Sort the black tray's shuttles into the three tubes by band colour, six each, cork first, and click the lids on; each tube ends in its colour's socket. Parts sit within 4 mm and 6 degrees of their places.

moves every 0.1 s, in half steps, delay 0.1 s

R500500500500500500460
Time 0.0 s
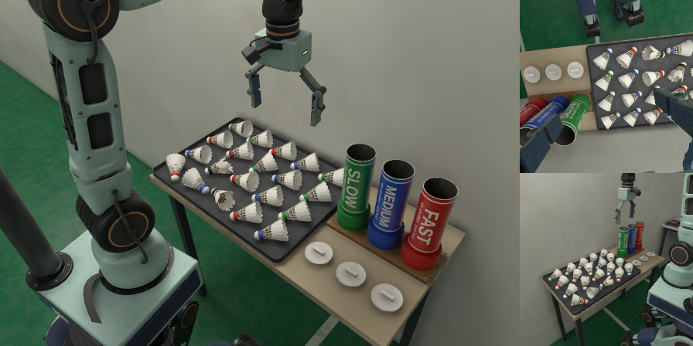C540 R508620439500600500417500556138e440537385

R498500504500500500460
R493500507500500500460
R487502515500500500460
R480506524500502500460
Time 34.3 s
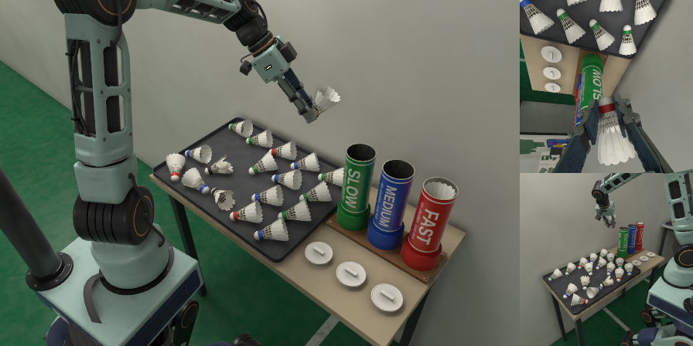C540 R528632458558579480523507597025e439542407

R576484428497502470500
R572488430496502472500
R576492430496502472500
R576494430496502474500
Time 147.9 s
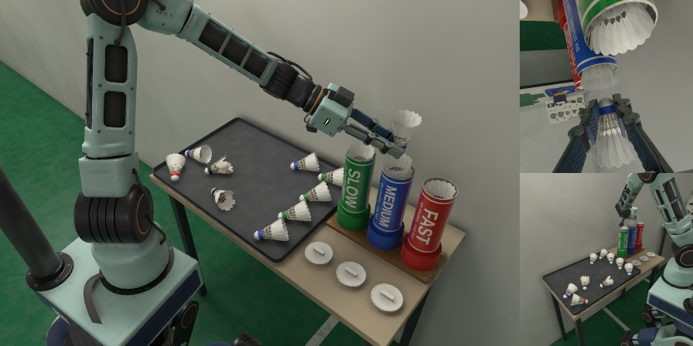C540 R565634423585544470533500594025e440550423

R500508498500500500500
R500502498500500500540
R500500500500500500540
R500500500500500500540
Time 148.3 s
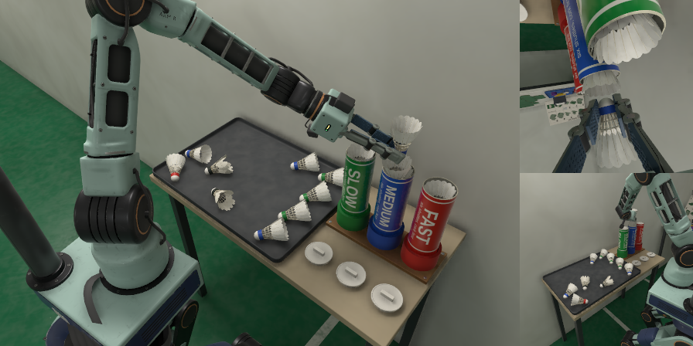C540 R565636423585544470533500594030e440551424

R500500500500500500540
R500500498500500500536
hold
R500500500
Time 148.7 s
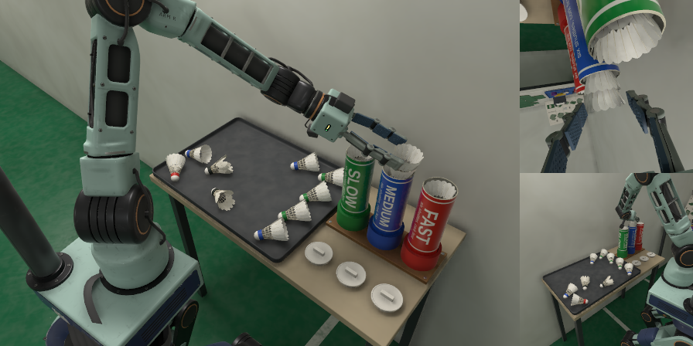C540 R565636423585544470533500594082e440551424

hold
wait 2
R500496500
R500492500
R500484500
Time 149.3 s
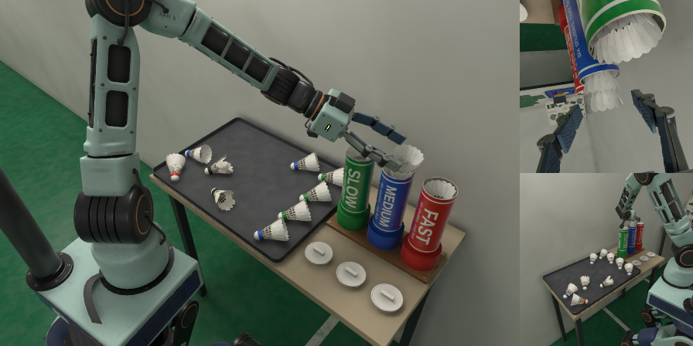C540 R565635423585544470533500594084e440550423

R500476500500500502500
R500468498503500510500
R502468498508502521500
R504474498512502527500
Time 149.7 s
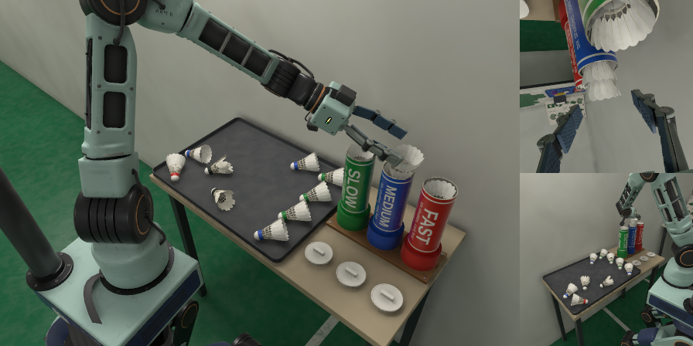C540 R565630423582549471533500594083e441545414

R504484498512502529500
R504490498512502529500
R504494496512502529460
R504498498512502529460
